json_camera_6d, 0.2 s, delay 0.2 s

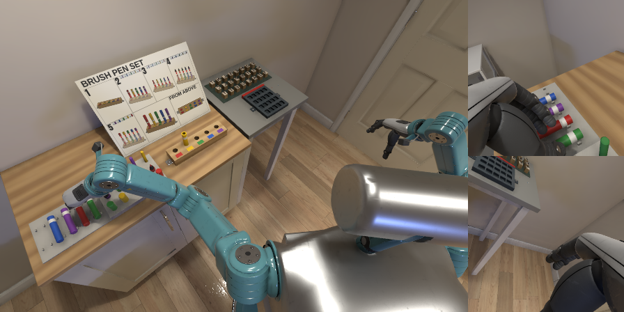R 521 -49 801, -6 56 83, -10 -83 55, 96, tips 15 -12 123, 21 106 124, 4 106 125. L -440 114 669, -30 18 94, 79 -51 35, 22, tips 15 -28 125, 21 -65 126, 4 -66 125. Base. Camera 742, 6 -56 -82
{"right": {"position": [0.521, -0.049, 0.801], "rotation": [-0.993, 0.053, -0.108, -0.104, -0.827, 0.553], "gripper": 0.096, "thumb": [0.015, -0.012, 0.123], "index": [0.021, 0.106, 0.124], "middle": [0.004, 0.106, 0.125]}, "left": {"position": [-0.440, 0.114, 0.669], "rotation": [-0.538, -0.843, -0.009, 0.788, -0.506, 0.350], "gripper": 0.022, "thumb": [0.015, -0.028, 0.125], "index": [0.021, -0.065, 0.126], "middle": [0.004, -0.066, 0.125]}, "base": [0.000, 0.000, 0.000]}

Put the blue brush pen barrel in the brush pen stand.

{"right": {"position": [0.521, -0.049, 0.801], "rotation": [-0.993, 0.054, -0.107, -0.104, -0.827, 0.553], "gripper": 0.096, "thumb": [0.015, -0.012, 0.123], "index": [0.021, 0.106, 0.124], "middle": [0.004, 0.106, 0.125]}, "left": {"position": [-0.522, 0.158, 0.653], "rotation": [-0.625, -0.738, 0.252, 0.765, -0.516, 0.385], "gripper": 0.022, "thumb": [0.015, -0.028, 0.125], "index": [0.021, -0.065, 0.126], "middle": [0.004, -0.066, 0.125]}, "base": [0.000, 0.000, 0.000]}
